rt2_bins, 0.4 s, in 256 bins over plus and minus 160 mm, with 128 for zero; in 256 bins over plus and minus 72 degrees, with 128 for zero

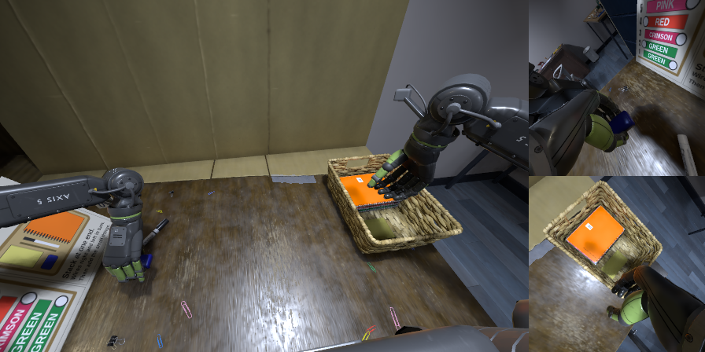R 367 -331 1001, -5 58 -81, 7 -81 -59, 24, tips 15 27 124, 21 67 126, 5 67 125, -13 67 122, -28 69 109. L 325 297 842, 0 0 -100, 99 -17 0, 31, tips 16 -23 124, 21 -69 125, 4 -69 125, -13 -66 121, -27 -90 109. Base. Head -8 46. Camera 100 -11 1353, 69 -10 -72, -14 -99 0

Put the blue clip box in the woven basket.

0 128 127 127 128 128 128 190 128 128 128 128 128 128 128 128 128 128 128 128 128 128 128 183 62 145 128 128 66 213 128 128 128 128 128 128 128 128 128 128 128 128 128 128 128 128 128 128 128 128
